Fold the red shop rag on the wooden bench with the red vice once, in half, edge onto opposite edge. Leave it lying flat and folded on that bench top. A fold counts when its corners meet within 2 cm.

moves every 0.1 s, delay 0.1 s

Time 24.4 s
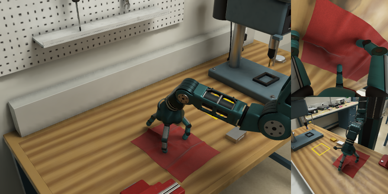C533 R519681470500600500567500426135t500393640i552530653m447530653e588627425

Ri508505500m492505500
hold
Rt500501500
hold
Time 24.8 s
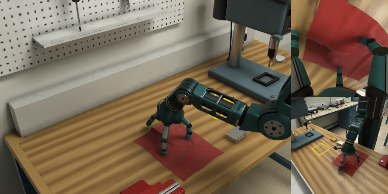C533 R519682470500600500567500426148t500393640i561535653m438536653e588627425

Rt500502501
hold
Rt500501500
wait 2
R500491500
R501483499
R500486500500499501500
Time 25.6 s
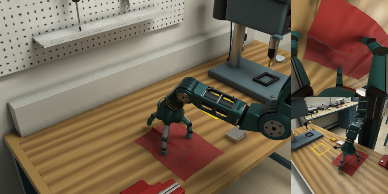C533 R519679470500600500567500426148t500395640i563536653m437536653e588627425

hold
hold
hold
R488500512
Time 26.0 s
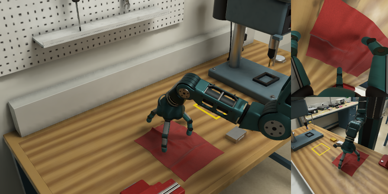C533 R519677470499600500568500427148t500395640i563536653m437536653e589627425

R476499524501501500500
R469499530
R471500527500500499500
R482499517
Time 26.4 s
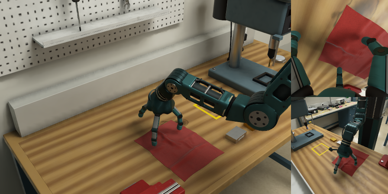C533 R510677480500600500567500426148t500395640i563536653m437536653e580624431

hold
hold
R501499499
Rt500512508i491495500m507496500
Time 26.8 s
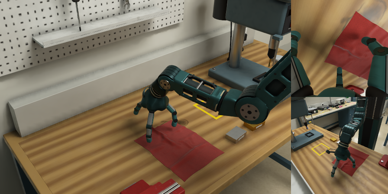C533 R507676482500600500568500426148t500395640i563536653m437536653e574621435

Rt500499500i479488502m521488502
Ri479488502m521488502
Ri481489500m519489500
Rt500498498i488493498m512493498
